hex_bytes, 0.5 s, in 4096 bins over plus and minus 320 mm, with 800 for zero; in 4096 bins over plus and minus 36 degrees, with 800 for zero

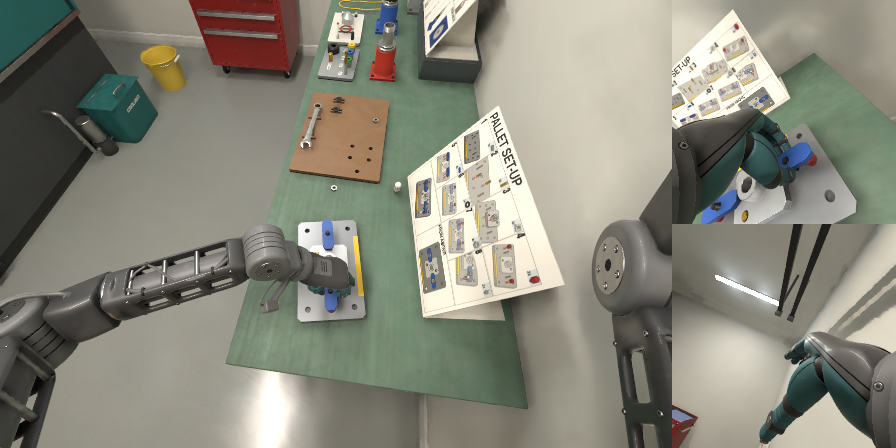R 199 -95 359, -13 37 92, 5 -92 38, 96, tips 15 -12 123, 21 106 124, 4 106 125, -13 107 122. L -12 631 189, -1 100 1, -100 -1 -7, 23, tips 14 -28 124, 23 -66 125, 6 -66 125, -10 -43 56. Base. Head 6 60. Camera 1597, 0 87 50, 100 0 0

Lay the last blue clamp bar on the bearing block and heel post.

8008008008008008000008008008008008008008008008008008008008027FF83C800800800EA07FC8188078087F08078047F7800800800800800800800800800
